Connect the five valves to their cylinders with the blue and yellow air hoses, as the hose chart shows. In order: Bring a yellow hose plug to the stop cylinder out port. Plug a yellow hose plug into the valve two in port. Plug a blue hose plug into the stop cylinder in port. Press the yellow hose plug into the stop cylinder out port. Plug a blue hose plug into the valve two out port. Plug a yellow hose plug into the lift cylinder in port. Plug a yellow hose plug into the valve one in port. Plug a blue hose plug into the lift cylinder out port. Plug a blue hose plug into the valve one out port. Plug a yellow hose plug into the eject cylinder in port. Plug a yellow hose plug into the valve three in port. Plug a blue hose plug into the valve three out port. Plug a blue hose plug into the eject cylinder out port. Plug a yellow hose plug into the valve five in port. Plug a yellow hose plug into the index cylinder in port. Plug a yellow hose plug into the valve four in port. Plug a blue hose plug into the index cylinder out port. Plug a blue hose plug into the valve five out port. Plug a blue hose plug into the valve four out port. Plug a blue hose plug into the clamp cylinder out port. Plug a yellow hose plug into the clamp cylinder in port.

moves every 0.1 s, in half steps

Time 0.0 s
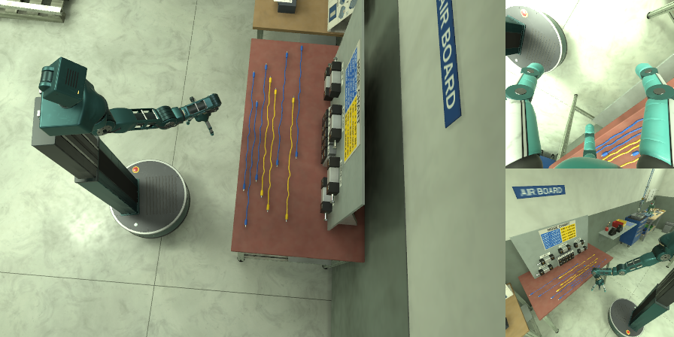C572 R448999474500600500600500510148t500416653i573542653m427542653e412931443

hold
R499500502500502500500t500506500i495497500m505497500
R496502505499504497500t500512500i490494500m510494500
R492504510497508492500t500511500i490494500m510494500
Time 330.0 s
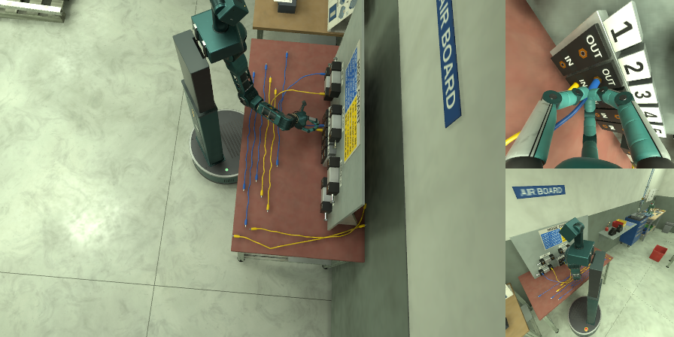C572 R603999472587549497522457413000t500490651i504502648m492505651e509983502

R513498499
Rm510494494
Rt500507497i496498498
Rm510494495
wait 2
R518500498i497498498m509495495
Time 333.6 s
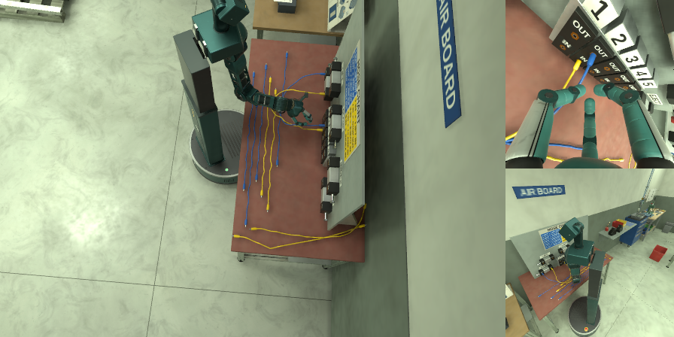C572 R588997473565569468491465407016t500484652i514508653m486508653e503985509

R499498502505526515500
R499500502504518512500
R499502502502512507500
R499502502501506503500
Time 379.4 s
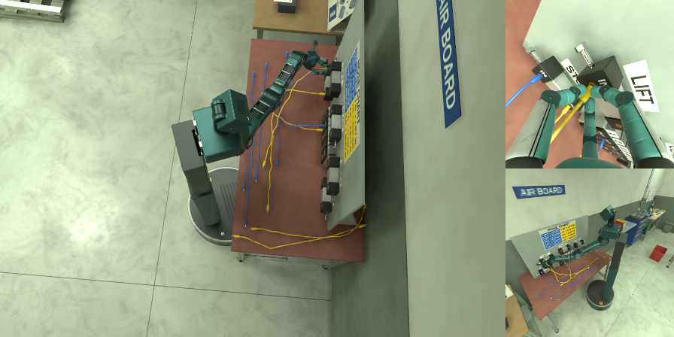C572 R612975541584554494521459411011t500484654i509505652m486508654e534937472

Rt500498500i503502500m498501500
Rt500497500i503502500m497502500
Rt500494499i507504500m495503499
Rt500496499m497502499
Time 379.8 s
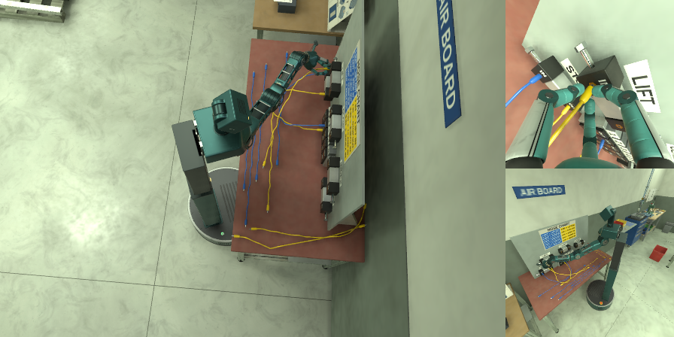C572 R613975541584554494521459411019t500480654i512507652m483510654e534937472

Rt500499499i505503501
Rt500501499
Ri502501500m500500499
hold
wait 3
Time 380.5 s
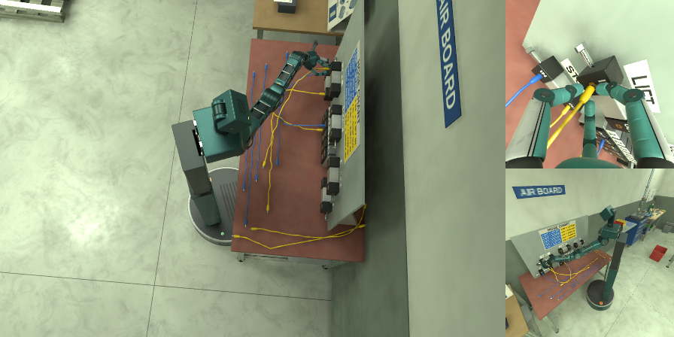C572 R612975541584554494521459411025t500479653i518510652m482510652e534936472

R498498499
R489498500
R478500502
R478504500497500490500
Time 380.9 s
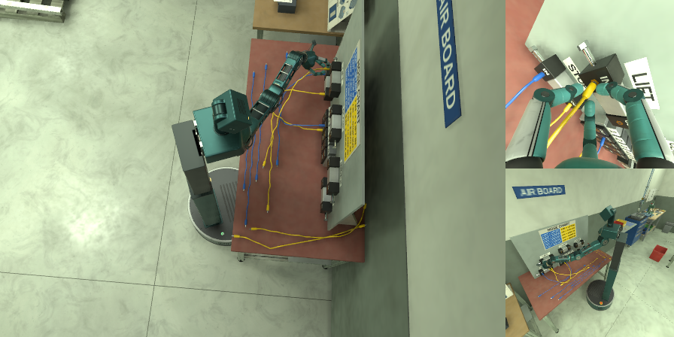C572 R610975541584554494521459411025t500479653i518510652m482510652e533939472

R486504499497500480500t500501500
R490506498499500476500
R490502498499500476500
R490502498499500476500m501500500
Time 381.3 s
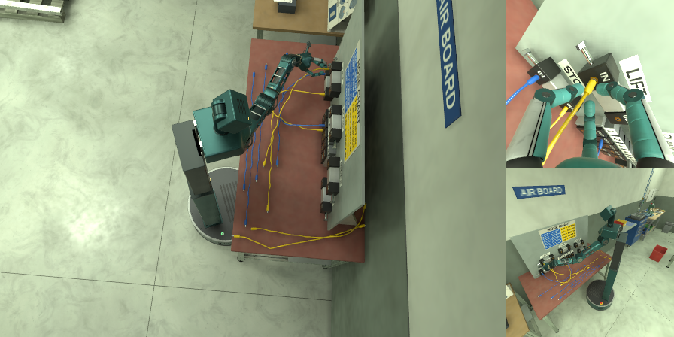C572 R608975541592539494513454412024t500480653i518510652m482510652e528945470

R490504498498500478500
R494502500497500486500
hold
hold
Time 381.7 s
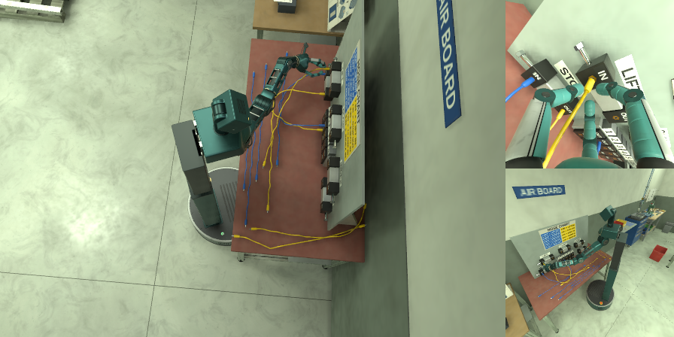C572 R607975541595531493509452413024t500480653i518510652m482510652e525948470

Rt500503500i498499500m502499500
Rt500505500i496498500m504498500
Rt500505500
Rt500505500i496498500m504498500
Rt500504500i496498500m504498500
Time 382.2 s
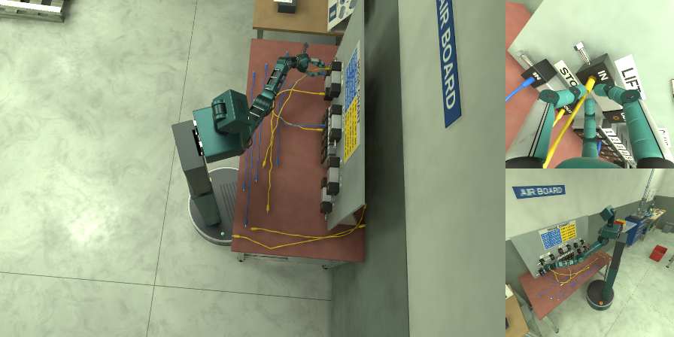C572 R607975541595531493509452413015t500485653i514508652m486508652e525948470

Ri496498500m504498500
Rt500503499i497498499m503498499
Rt500511495i489493494m511493494
Rt500503499i498499499m502499499
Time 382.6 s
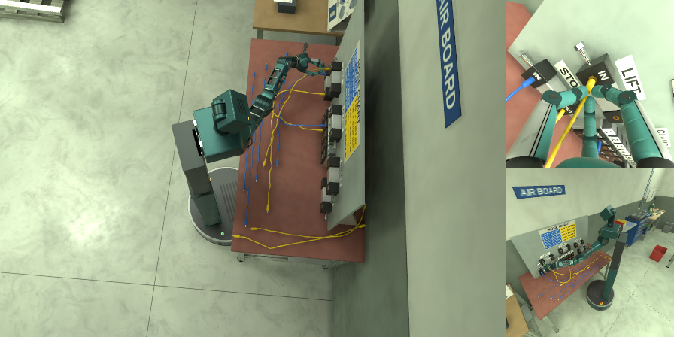C572 R607975541595531493510452413008t500488653i511506652m489506652e525948470

Rt500506497i494497497m507496496
Rt500510495i492495495m512493493
hold
Ri493496496
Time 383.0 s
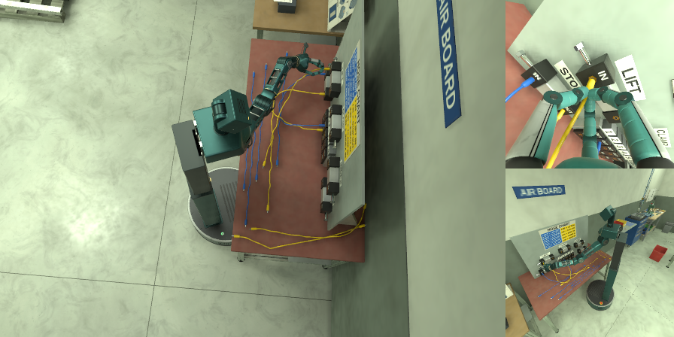C572 R607975541595531493510452413000t500490652i504502649m491505651e525948470

Rt500508495i495497497m510494494
Rt500508496i496498498m509495495
Rt500507497i497498499
Ri497498498
R501500498m508495496
Rt500506497i498499499m507496496
Ri499499500m506496497
R501500498t500505498i500500501m505497498
Rt500504498m504497498
Ri501500500m504498498
R503500499t500503499i502501501m503499499
R504500500t500502499m502499499
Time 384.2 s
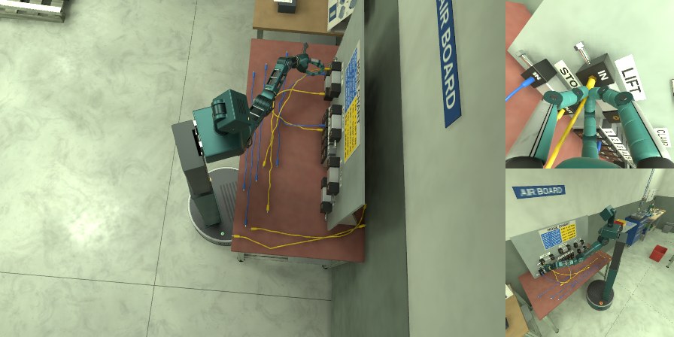C572 R607975541595531493510452413003t500489653i506504650m490506652e525948470

R507500498i502501501
R510502497i502501501m501499500
R512502498
R514500497
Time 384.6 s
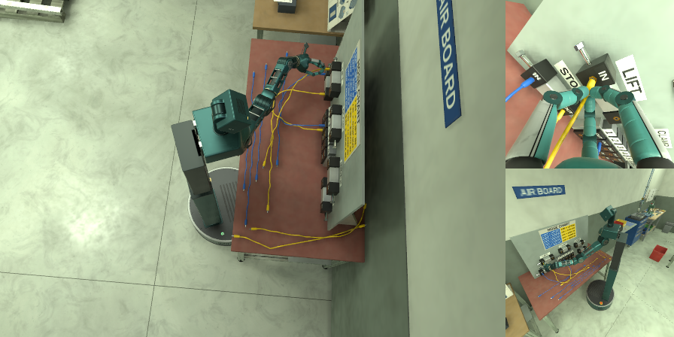C572 R607975541595531493510452413005t500489652i508505651m490506652e526947470

hold
hold
R512500496m502499499
hold
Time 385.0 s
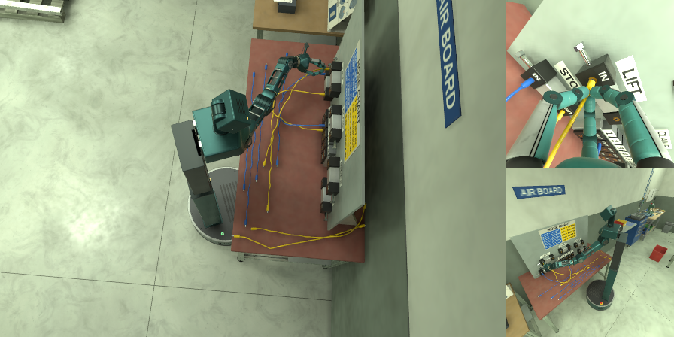C572 R607975541595531494510452413005t500490652i508505652m490506652e526947470

hold
Rt500503499i499499499m504498498
Rt500504499i498499499m505497498
Ri497498499
R510500495i497498499m506497498
R512500496i498499499m505497498
R517500496t500503499i500500499m504498499
Rt500502499i501501500m503498499
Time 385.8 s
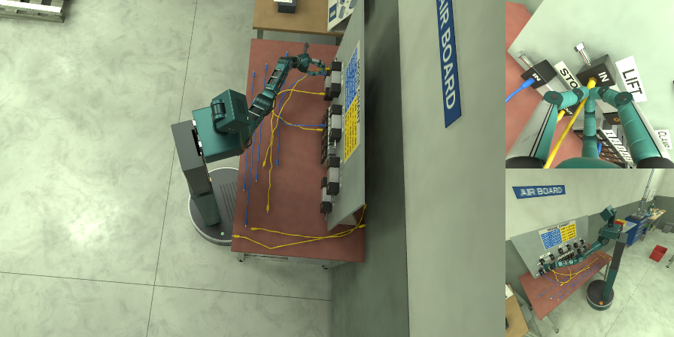C572 R608975541595531494510452413003t500490652i506504651m490506652e526946470

R517500494t500501500i503502501m501500500
hold
hold
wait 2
R519500495m502499499
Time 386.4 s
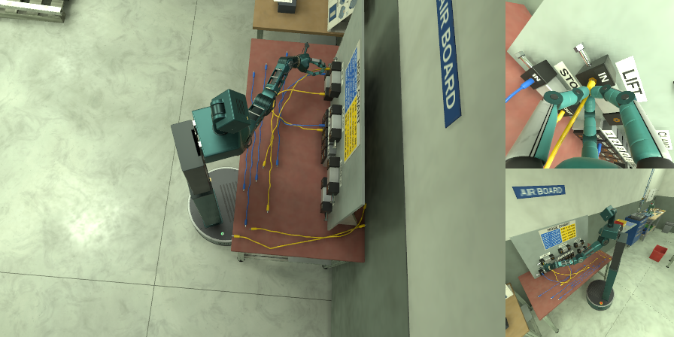C572 R608975541595531494510452413005t500490652i509505651m490506652e526946470

R522502494i499500500
R522502494501502498500
Rt500502500i498499500m503498499
R520500493t500503499i498499499m504498498
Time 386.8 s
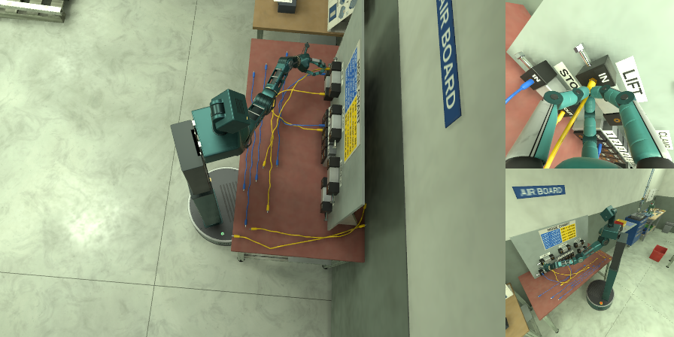C572 R608975541595531494510453412005t500490652i508505652m490506652e527946470

Ri498499499
Rt500502499m503498499
Rt500501500i500500501
Rt500503499i498499499m505497498
Rt500504499i497498499m506496498
Ri498499498m506497498
R523500492t500503499i499499499m505497498
R527500491m504498499
